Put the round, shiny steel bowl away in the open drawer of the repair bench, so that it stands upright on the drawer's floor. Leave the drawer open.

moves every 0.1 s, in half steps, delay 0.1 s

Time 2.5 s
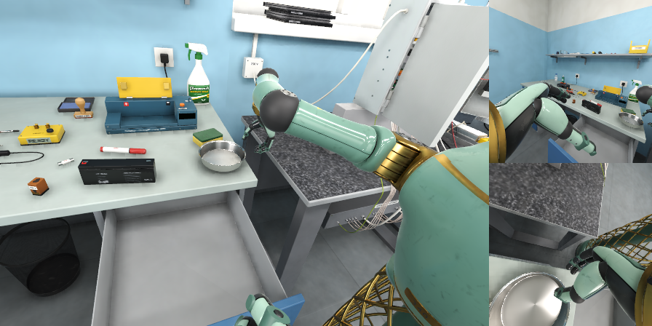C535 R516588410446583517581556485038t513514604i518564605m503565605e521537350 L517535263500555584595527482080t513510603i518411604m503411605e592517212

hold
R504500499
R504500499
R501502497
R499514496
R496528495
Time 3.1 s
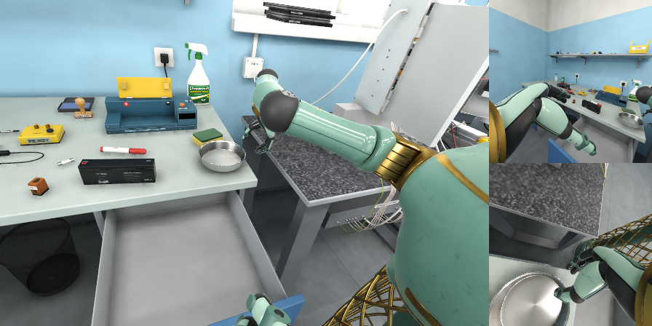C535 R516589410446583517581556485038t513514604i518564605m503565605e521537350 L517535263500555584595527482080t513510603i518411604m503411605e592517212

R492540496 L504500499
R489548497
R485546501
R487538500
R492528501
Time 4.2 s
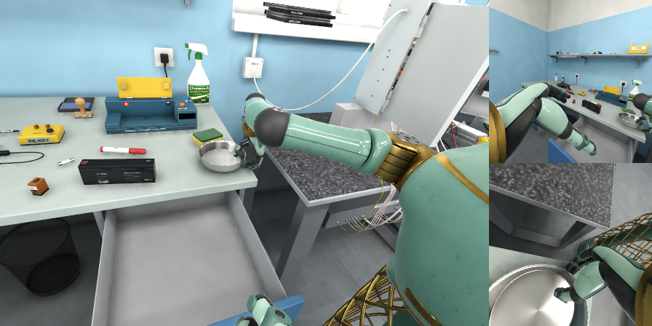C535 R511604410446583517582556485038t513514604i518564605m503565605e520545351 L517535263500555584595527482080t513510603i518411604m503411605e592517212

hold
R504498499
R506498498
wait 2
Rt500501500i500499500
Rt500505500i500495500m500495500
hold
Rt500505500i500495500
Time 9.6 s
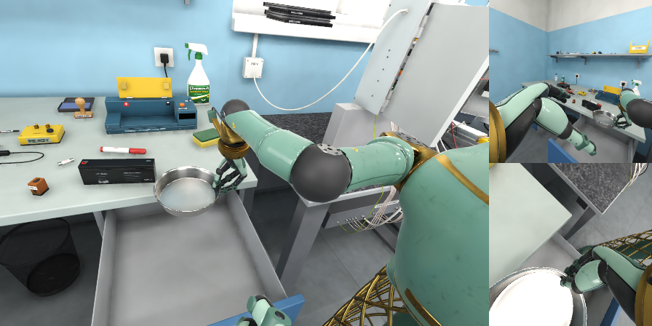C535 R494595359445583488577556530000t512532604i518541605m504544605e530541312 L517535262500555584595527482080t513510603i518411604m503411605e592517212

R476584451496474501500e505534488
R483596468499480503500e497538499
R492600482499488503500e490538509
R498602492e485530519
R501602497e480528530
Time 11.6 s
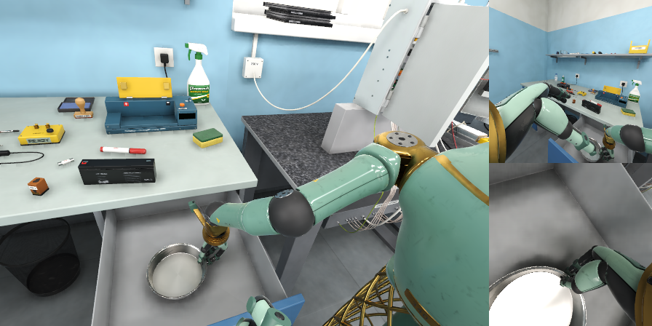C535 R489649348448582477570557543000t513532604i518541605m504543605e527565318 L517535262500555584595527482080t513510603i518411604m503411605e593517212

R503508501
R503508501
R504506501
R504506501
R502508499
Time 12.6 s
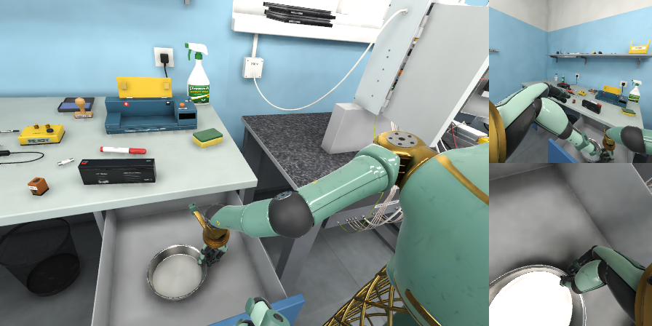C535 R489651348448582477570557543000t513532604i518541605m504543605e528567318 L517535262500555584595527482080t513510603i518411604m503411605e592517212

hold
R501498502500500500500t505525487i498484492m500492495
Rt501505499i500497499m500498499
R502498499t500499500i500501500m500501500
R503494501t500498500i500502500m501503500
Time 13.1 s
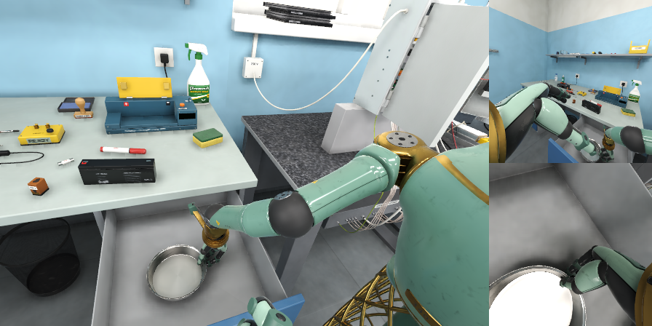C535 R489651348448582477571556543000t512531605i518542605m503543605e527567318 L517535262500555584595527482080t513510603i518411604m503411605e592517212

R505484503t500497499i500504500m501504500
R510472505t501495499i500509500m500506500
R517454507t501487499i501520499m500514500
R520438510t500484500i500526496m500515500
R521422512t500489501i500517499m500514501e495432491
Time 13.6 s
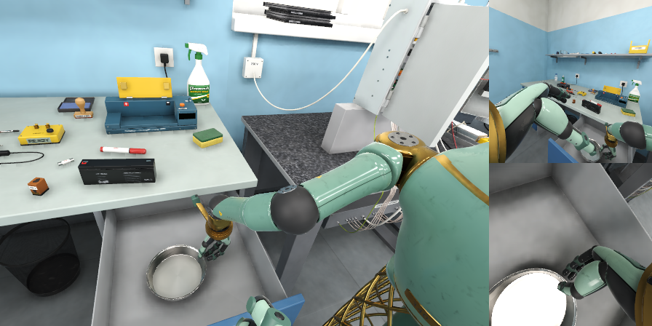C535 R491641350448582477570557543026t513519604i518558605m504556605e527559315 L517535262500555584595527482080t513510603i518411604m503411605e592517212

R521412512i499507500m500508500e496410499 Le492504501
R518408511t500499500m500504500e501402508
R518408509i500498501e508406512
R516414510e515422508
R513426508e518436509
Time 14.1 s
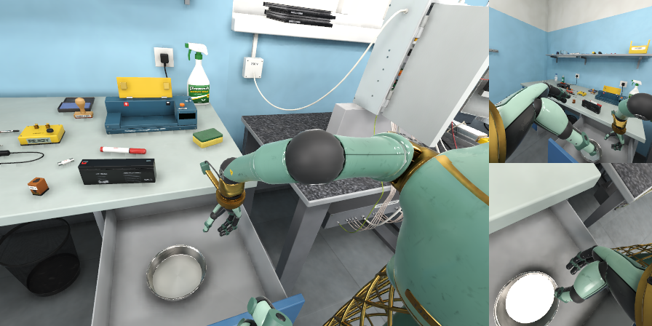C535 R495618352447582477570557543038t513514604i518565605m504564605e528538316 L517535262500555584595527482080t513510603i518411604m503411605e592517212

R511442507e516454505
R508458506e514468504
R506476504
hold
hold
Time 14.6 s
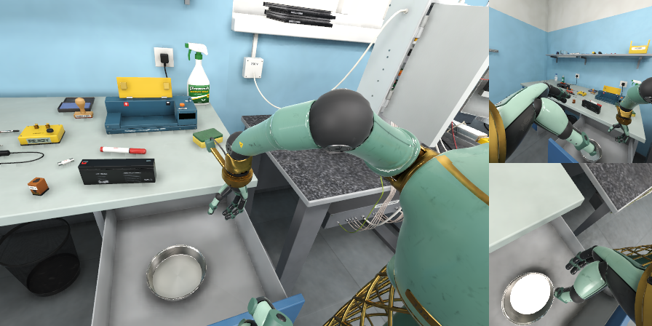C535 R497606354448582477570557543038t513514604i518564605m504564605e532525317 L517535262500555584595527482080t513510603i518411604m503411605e592517212

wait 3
R501502502
hold
hold
R503500501
hold
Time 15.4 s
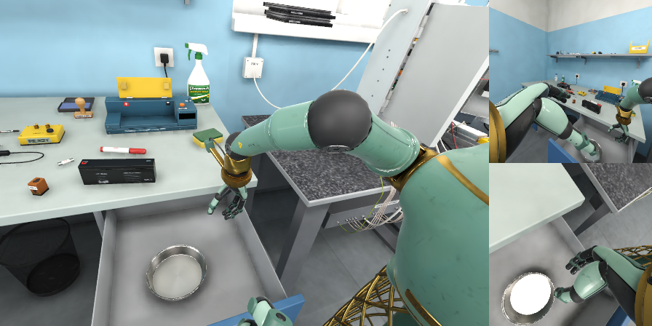C535 R497607354448582477570557543038t513514604i518564605m504564605e532525317 L517535262500555584595527482080t513510603i518411604m503411605e592517212

hold
hold
hold
hold
hold
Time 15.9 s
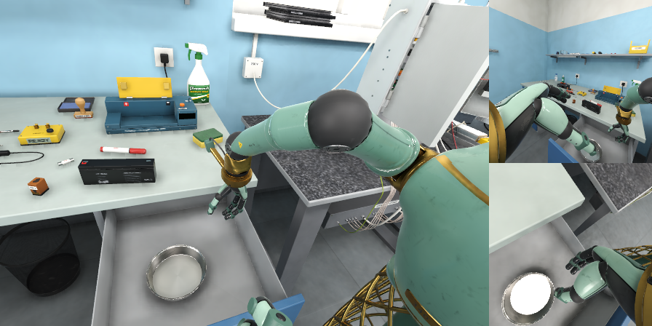C535 R497607354448582477570557543038t513514604i518564605m504564605e532525317 L517535262500555584595527482080t513510603i518411604m503411605e592517212

done
